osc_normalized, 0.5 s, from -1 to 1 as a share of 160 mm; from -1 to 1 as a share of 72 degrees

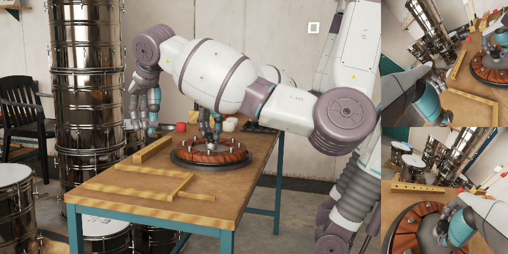R 470 101 89, 0 1 -100, 75 -67 0, 37, tips 20 29 153, 34 85 155, 9 87 155. L 571 386 165, 0 0 -100, -76 64 0, 57, tips 21 -19 153, 34 -96 155, 9 -97 155. Camera 103 1283 390, 34 -91 -22, -94 -35 1

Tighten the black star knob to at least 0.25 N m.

[-0.001, -0.004, 0.000, 0.001, -0.002, -0.071, 0.62, 0.000, 0.000, 0.000, 0.000, 0.000, 0.000, 0.000, 0.000, 0.000, 0.000, -0.001, 0.000, 0.000, 0.000, 0.000, 0.05, 0.000, 0.000, 0.000, 0.000, 0.000, 0.000, 0.000, 0.000, 0.000]
